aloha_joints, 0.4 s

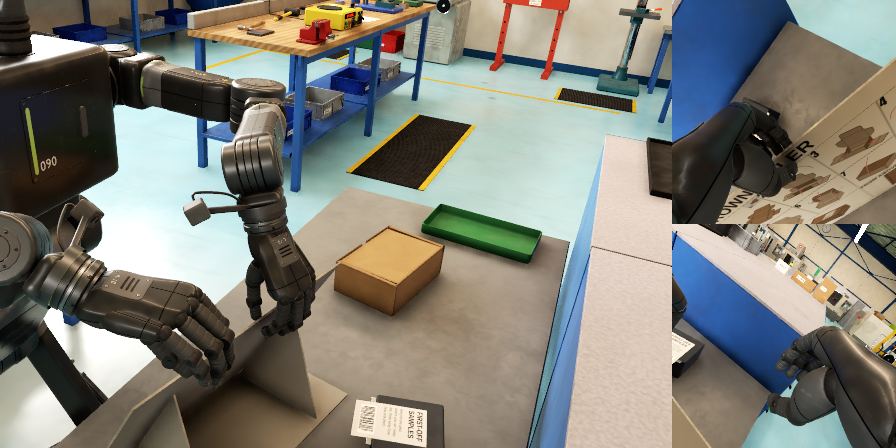R joints 63 79 -57 116 59 -40 37, 515 -325 338, 41 16 -90, 88 17 44, 28, tips 15 26 124, 21 69 126, 4 68 126, -12 69 122, -27 70 109. L joints 90 -4 -86 65 74 -81 49, 494 -127 255, -29 12 -95, -89 35 31, 14, tips 16 -35 123, 21 -63 125, 4 -65 125, -13 -66 122, -28 -68 109. Torso joints 375. Base. Camera 783 -768 776, -26 85 -46, 94 33 8
[1.570, -0.074, -1.503, 1.138, 1.287, -1.410, 0.850, 0.14, 0.016, -0.035, 0.123, 0.021, -0.063, 0.125, 0.004, -0.065, 0.125, -0.013, -0.066, 0.122, -0.028, -0.068, 0.109, 1.101, 1.375, -1.002, 2.017, 1.022, -0.695, 0.652, 0.29, 0.015, 0.026, 0.124, 0.021, 0.069, 0.126, 0.004, 0.068, 0.126, -0.012, 0.069, 0.122, -0.027, 0.070, 0.109, 0.375, 0.000, 0.000, 0.000]

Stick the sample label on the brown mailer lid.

[1.569, -0.074, -1.502, 1.138, 1.288, -1.411, 0.848, 0.13, 0.015, -0.032, 0.124, 0.021, -0.061, 0.125, 0.004, -0.061, 0.125, -0.013, -0.057, 0.122, -0.027, -0.059, 0.109, 1.100, 1.375, -1.002, 2.017, 1.021, -0.694, 0.652, 0.29, 0.015, 0.025, 0.125, 0.021, 0.069, 0.126, 0.004, 0.068, 0.125, -0.012, 0.069, 0.122, -0.027, 0.070, 0.110, 0.375, 0.000, 0.000, 0.000]
